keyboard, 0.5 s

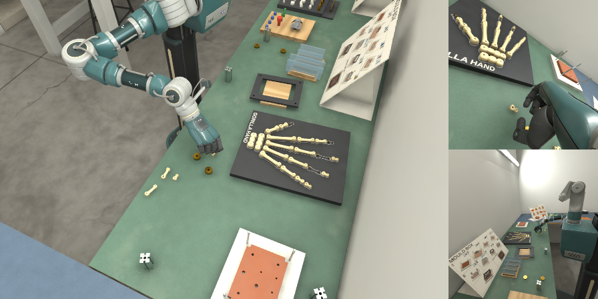R -57 842 636, -1 100 0, 73 1 -68, 12, tips 17 28 106, 18 64 107, 6 44 74, -10 40 66, -21 39 59. Base. Camera 877, -1 80 60, 100 1 0

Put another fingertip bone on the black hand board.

> d16 f32 s3
